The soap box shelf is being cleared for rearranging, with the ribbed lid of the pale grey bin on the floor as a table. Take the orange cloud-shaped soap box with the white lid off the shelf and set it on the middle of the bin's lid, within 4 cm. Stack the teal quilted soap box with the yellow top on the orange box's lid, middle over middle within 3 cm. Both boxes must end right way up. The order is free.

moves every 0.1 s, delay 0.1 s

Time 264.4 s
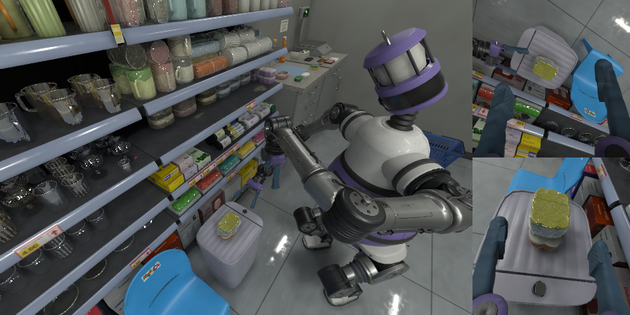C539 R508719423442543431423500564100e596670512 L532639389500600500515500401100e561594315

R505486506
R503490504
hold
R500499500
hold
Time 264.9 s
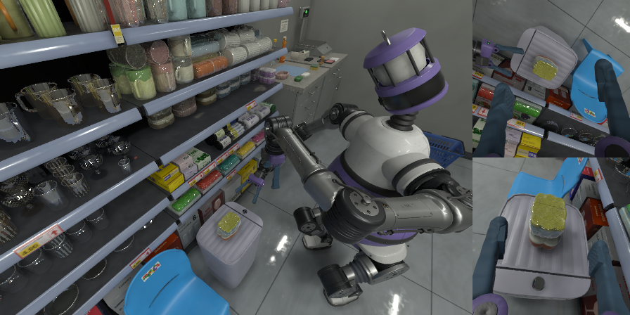C539 R510714426442543431423500564100e600668515 L532639389500600500515500401100e561594315

hold
hold
hold
hold
hold
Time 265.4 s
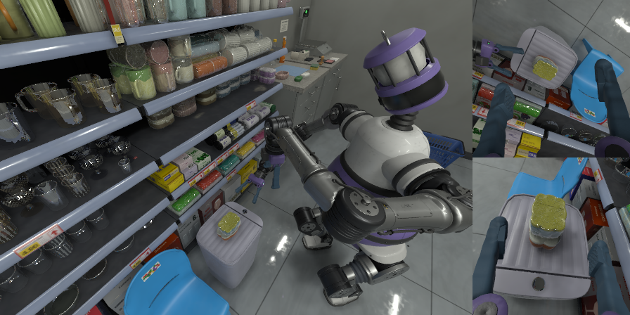C539 R510714425442543431423500564100e600668515 L532639389500600500515500401100e561594315

hold
hold
hold
hold
hold
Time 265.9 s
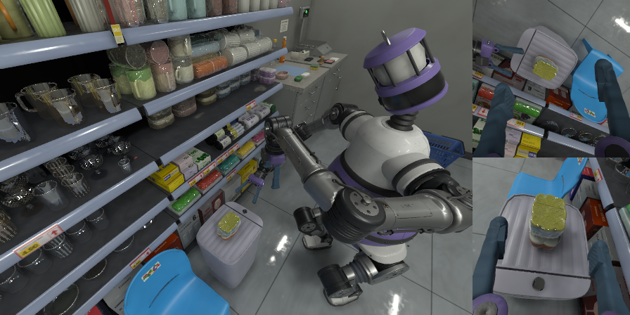C539 R510714425442543431423500564100e600668515 L532639389500600500515500401100e561594315

done
